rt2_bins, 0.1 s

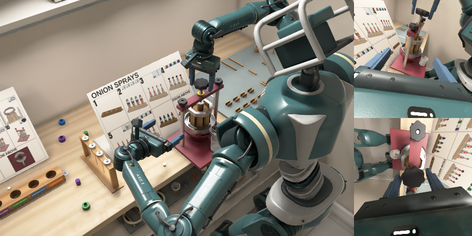R 365 90 273, 3 0 -100, 94 34 3, 62. L 327 283 203, 25 -95 -21, -97 -25 0, 109. Base. Camera -399 807 1057, 58 -46 -67, -64 -77 -3

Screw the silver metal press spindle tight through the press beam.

0 128 128 128 127 128 169 110 128 128 128 128 128 128 3 128 128 128
